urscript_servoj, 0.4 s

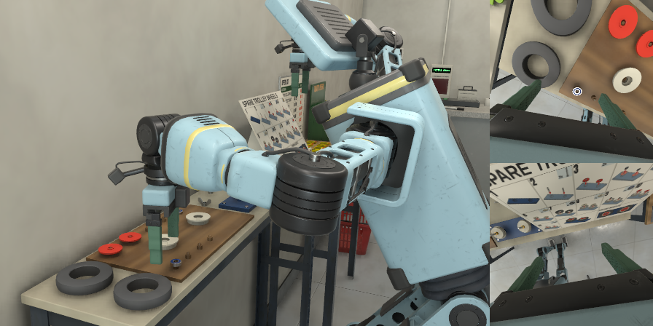R joints 17 128 44 113 -44 96 -135, 366 -301 285, 0 0 -100, 0 -100 0, 110. L joints 126 89 -89 113 -87 97 -140, 395 486 59, 0 -1 -100, 28 -96 1, 110. Torso joints 380. Base. Camera -41 1190 421, 36 -90 -24, -93 -38 2
servoj([0.2980, 2.2424, 0.7635, 1.9719, -0.7753, 1.6833, -2.3573]) # right
rq_move(0) # right
servoj([2.1911, 1.5505, -1.5507, 1.9676, -1.5098, 1.6939, -2.4353]) # left
rq_move(0) # left
set_torso([0.380])
set_base([0.000, 0.000, 0.0000])

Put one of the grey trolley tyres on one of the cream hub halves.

servoj([2.1452, 1.6166, -1.5269, 1.7893, -1.5470, 1.6760, -2.5443]) # left
set_base([0.000, 0.000, 0.0001])
